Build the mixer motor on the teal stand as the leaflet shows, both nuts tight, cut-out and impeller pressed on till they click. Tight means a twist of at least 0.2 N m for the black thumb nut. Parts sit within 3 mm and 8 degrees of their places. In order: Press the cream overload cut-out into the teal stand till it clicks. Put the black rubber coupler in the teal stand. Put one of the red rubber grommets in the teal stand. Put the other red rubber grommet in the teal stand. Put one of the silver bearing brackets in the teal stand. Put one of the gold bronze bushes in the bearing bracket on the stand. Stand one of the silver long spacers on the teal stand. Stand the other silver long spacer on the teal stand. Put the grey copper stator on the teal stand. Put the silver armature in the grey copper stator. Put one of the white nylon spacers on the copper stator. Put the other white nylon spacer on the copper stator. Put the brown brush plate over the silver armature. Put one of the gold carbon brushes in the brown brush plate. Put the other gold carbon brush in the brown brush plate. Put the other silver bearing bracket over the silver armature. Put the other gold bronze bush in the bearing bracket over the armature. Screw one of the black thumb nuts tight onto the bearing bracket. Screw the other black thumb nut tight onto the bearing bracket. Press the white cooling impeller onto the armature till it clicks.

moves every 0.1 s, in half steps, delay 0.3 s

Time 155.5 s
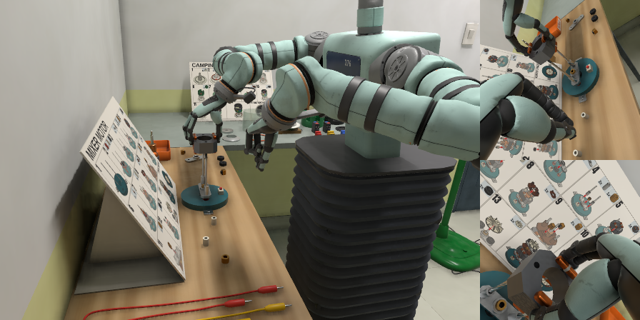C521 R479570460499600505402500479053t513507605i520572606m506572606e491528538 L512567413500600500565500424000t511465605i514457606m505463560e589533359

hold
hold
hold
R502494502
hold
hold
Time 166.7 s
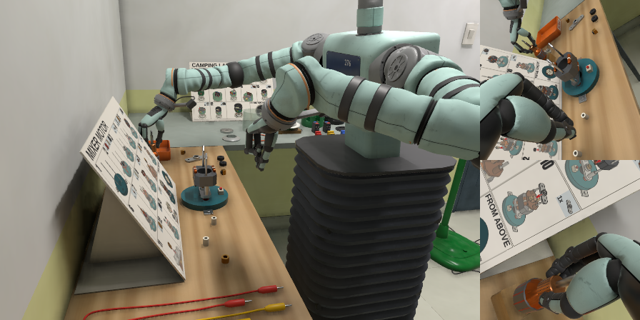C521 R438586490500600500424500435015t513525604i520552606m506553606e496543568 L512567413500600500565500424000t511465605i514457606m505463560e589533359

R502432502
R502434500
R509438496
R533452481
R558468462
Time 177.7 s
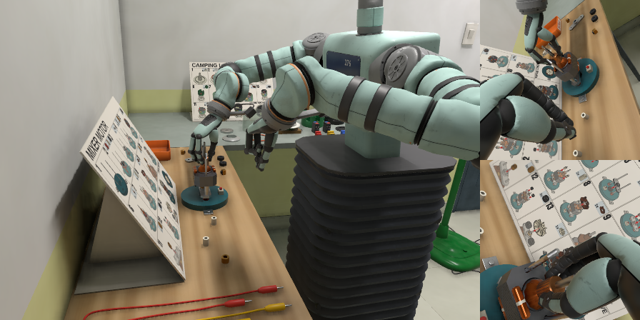C521 R479583461499600499424499435015t513525605i520551606m506553606e493542552 L512567413500600500565500424000t511465605i514457606m505463560e589533359

Rt500498500i500502500m500502500
Rt500498500i500502500m500502500
Rt500495500i500506500m500505500
Rt500498500i499504500m500503500
hold
hold
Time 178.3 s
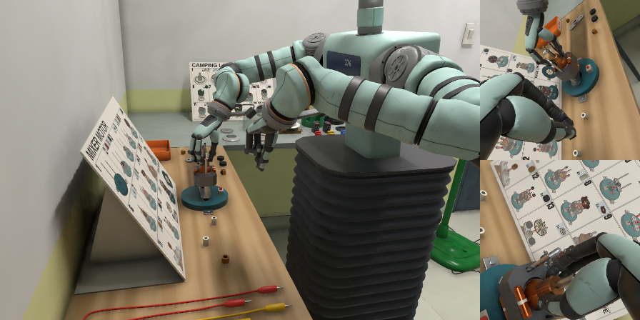C521 R479584461499600499424499435021t513522605i521555606m506556606e493542552 L512567413500600500565500424000t511465605i514457606m505463560e589533359

R502496502
R502488502m500500499
R502476502
R502460502
R502446502
R502444502
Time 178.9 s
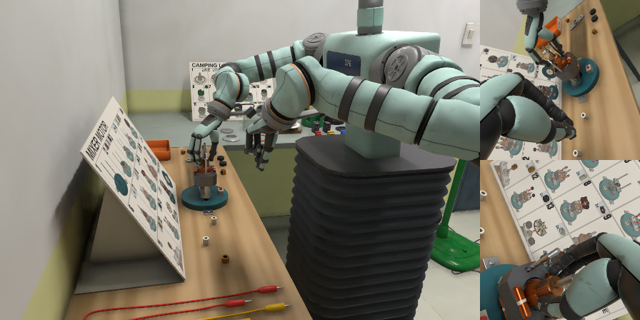C521 R479583461499600499424499435026t513520605i520558606m506558606e493542552 L512567413500600500565500424000t511465605i514457606m505463560e589533359

R502448502
R502462502
R502476502
hold
hold
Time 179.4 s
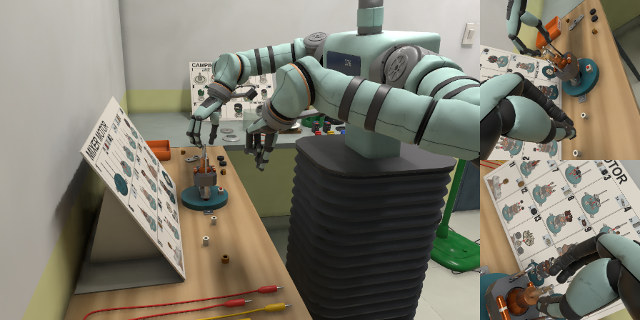C521 R479570461499600499424499435026t513520605i520558606m506558605e491534551 L512567413500600500565500424000t511465605i514457606m505463560e589533359

hold
R502496502
hold
hold
hold
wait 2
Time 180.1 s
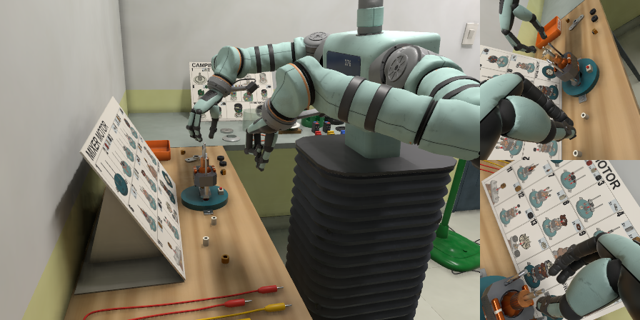C521 R479568461499600499424499435026t513520605i520558606m506558605e491532551 L512567413500600500565500424000t511465605i514457606m505463560e589533359

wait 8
Lt501498499i501500500m500500502
Lt501510502i500489503m499499514
Lt500526502i501470502m499485534
Lt501534500i503460499m499464541
Lt501535497i504466497m501455531
Lt501525496i505480496m501464513
Lm501480502
Lt500507498i502497499m500488499
hold
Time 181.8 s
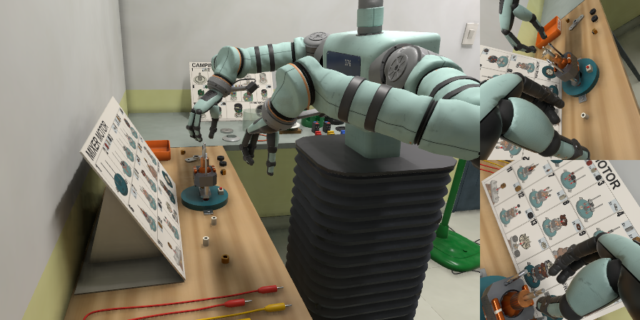C521 R479568461499600499424499435026t513520605i520558606m506558605e491532551 L512567413500600500565500424056t512495607i517419607m504435603e589533359

Lt500499500i501500500m500501500
R502492517 L497504505500498500500t500493501i500506500m500510500
R502484537 L491514510500494500500t500488501i500512500m500513500
R504482563500496500500 L480530518500488500500t500486501i500510500m500512500
R509482586500488500500 L467550527500480500500t500488500i500510499m500512500
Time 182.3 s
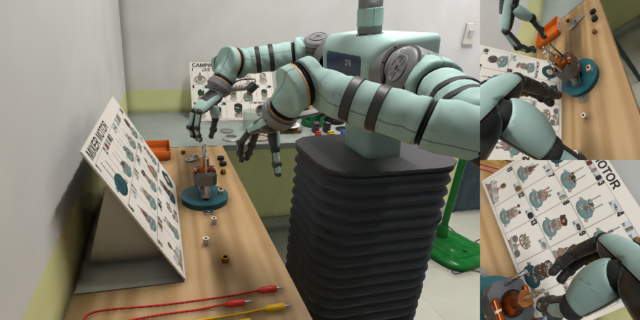C521 R479568461499600499424499435026t513520605i520558606m506558605e491532551 L512567413500600500565500424081t513510603i520412605m505412605e589533359

R515490598500478500500 L458562533498476502500t500489500i500512500m500512500
R518498601500470498500 L453568536498474502500t500488500i500512500m500512500
R520502601502464498500e545506609 L453570536500474502500t500488500i500512500m500511500e457576537
R520502599502464500500 L453572534500474502500t500490500i500505500m500505500e461578544
R520502599502466498500 L458566531500474502500t500497500i500505500m500504500
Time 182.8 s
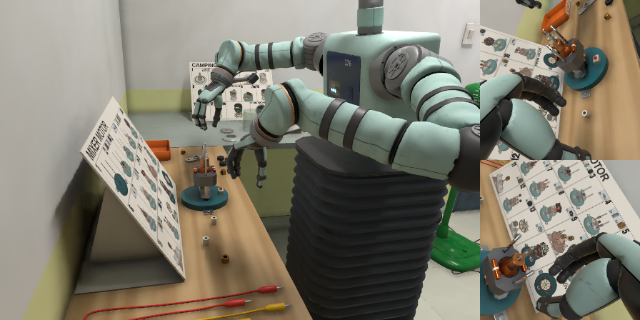C521 R481564479499600498430498428026t513520605i520558606m506558605e494530571 L505578418501600500575500434050t513493605i520429605m505431605e581542362

R521502597502466498500 L465552527500478502500t500497500i500503500
R519502588500468498500 L475538519498484502500t500497499m500503500
R516502575500472498500 L485522513498490502500t500499500i500501500m501500500
R512502556502480500500 L492510506t500499500
R508500535502488500500 Li500501500
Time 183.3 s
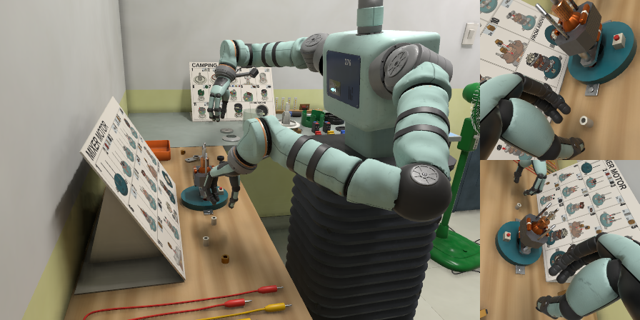C521 R487566506499600499458499409026t513520605i520558606m506558605e510528600 L492597427501600501588500453028t513482605i520441605m505441605e572560372

R505498515500494498500
R501498504500498498500 L502498498
Lm499501500
hold
hold
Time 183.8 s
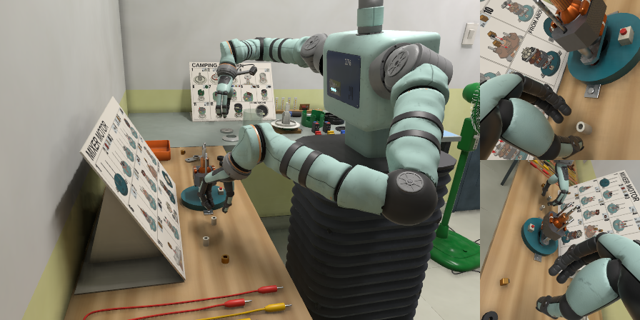C521 R489566519500600499473499404026t513520605i520558606m506558605e521523610 L490600428500600500590500457025t513480605i520442605m506442605e570563375

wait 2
R504496499 L502498498
hold
L502496498
R502498500
hold
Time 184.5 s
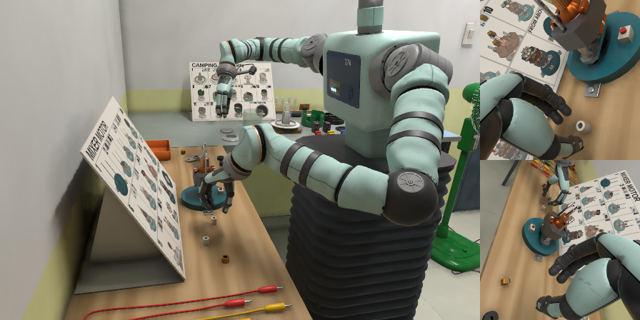C521 R489566519500600500473500404026t513520605i520558606m506558605e521523610 L490601428500600500590500457024t513480605i520443605m505442605e570563375

L500502502t500496500i500503500m500503500
L492520506t500495499i500502500m500502500
L488534509t500499500i500501500m501500500
L492534508t500498500i500501500m500501500
L499528504t500495499i500502499m500502499
L502514500t500500499i500501500m500501500
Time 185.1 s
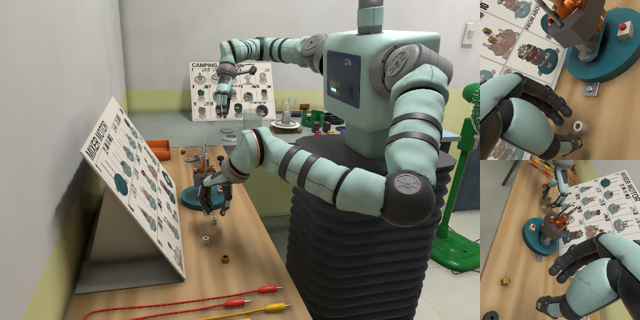C521 R489566519500600500473500404026t513520605i520558606m506558605e521523610 L489604429500600500590500457019t513476604i520444605m505444605e570564376

Lt500501500
Lt500502501m500500501
Lt500498501i500503500m500503500
Lt500496500i500505500m500505500
Lt500495500m500505500
Lt500495500i500505500m500505500
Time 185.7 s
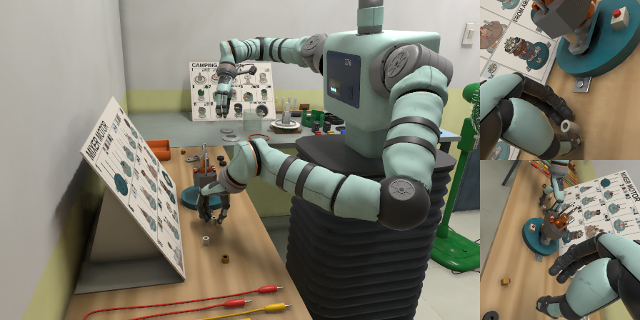C521 R489566519500600500473500404026t513520605i520558606m506558605e521523610 L488609430500600500590500457018t513475604i520445605m505445605e570568378

Lt500496500i500505500m500505500
Li500505500m500505500
Li500501499m500501499
Lt500493498i499502499m500502498
Li499501499
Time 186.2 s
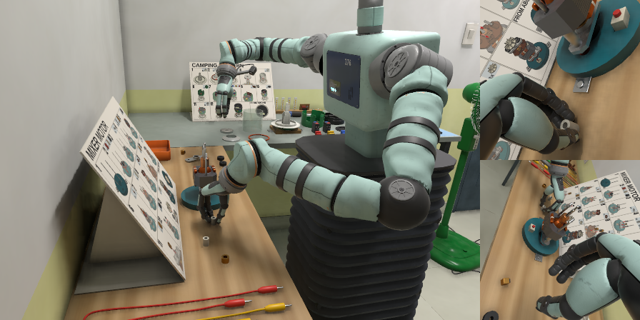C521 R489566519500600500473500404026t513520605i520558606m506558605e521523610 L488609430500600500590500457007t513471605i520451606m505451606e570568378

Lt501492498i499503499m500503499
hold
L502494500
L502486500
L502472498
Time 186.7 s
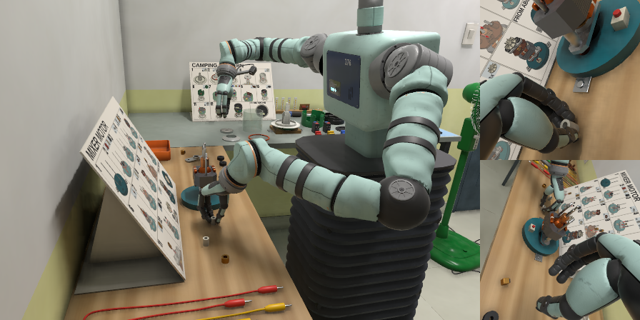C521 R489566519500600500473500404026t513520605i520558606m506558605e521523610 L488609430500600500590500457006t513470605i520452605m506452605e570568378

L502454498
L502440500
L502432500
L502430500
L502430502500498500500
